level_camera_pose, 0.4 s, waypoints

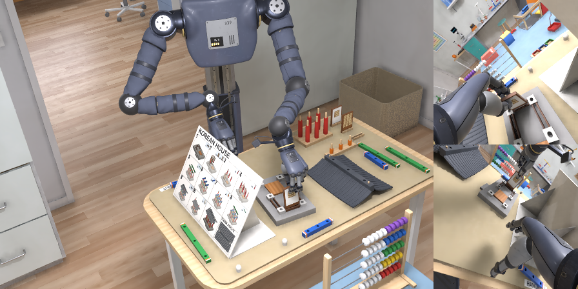R -57 1161 1726, 0 100 0, 44 0 -90, 96, tips 15 -12 123, 21 106 124, 4 106 125, -13 107 122, -28 104 102. L 160 1135 1424, -1 100 -3, -41 2 91, 3, tips 15 -37 124, 24 -55 126, 5 -56 125, -10 -43 56, -22 -42 51. Base. Camera 1263, -5 55 84, 100 9 0
R486790682500600500544500410096t500500500i500500500m500500500r500500500l500500500 L540784606499600497459502591003t500500500i500500500m500500500r500500500l500500500 B500500500

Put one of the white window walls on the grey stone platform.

L541785607499600498459502591000t503484494i498510496m500507497r500501500l501501501
